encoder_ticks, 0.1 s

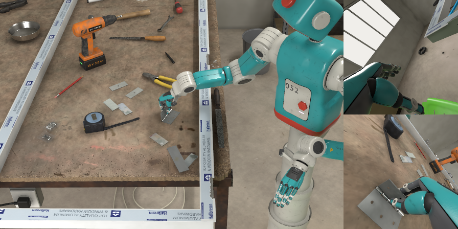R joints -16 32 33 96 11 -68 53, 221 -443 901, 7 2 -100, 32 -95 0, 1, tips 10 25 82, 14 35 83, 3 36 83, -8 35 81, -18 38 72. L joints -10 22 -20 134 -18 -67 43, 303 131 962, 34 1 -94, -92 -17 -34, 63, tips 10 8 81, 14 -69 82, 3 -70 83, -8 -70 80, -19 -69 68. Torso joints 464. Camera 1088 584 1970, -51 -59 -63, -73 68 -4
1868,2412,2421,3145,2168,1273,2649,1,10,25,82,14,35,83,3,36,83,-8,35,81,-18,38,72,1932,2296,1821,3569,1840,1283,2537,63,10,8,81,14,-69,82,3,-70,83,-8,-70,80,-19,-69,68,464

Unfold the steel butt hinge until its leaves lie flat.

1868,2412,2421,3145,2168,1273,2649,0,10,30,81,14,31,82,3,35,82,-8,29,81,-18,32,72,1932,2296,1821,3569,1840,1283,2537,63,10,8,81,14,-69,82,3,-70,83,-8,-70,80,-19,-69,68,464
